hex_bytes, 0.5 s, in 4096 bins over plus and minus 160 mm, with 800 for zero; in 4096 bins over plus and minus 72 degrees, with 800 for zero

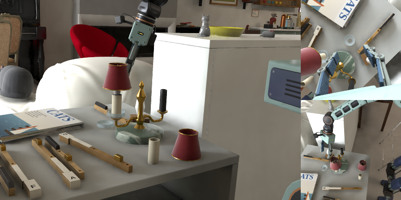R -74 210 1176, -31 95 -2, 0 1 100, 77. Camera 384, 1 23 97, 100 -5 0

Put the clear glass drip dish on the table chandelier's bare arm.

8A67DDCF986984D6FC713
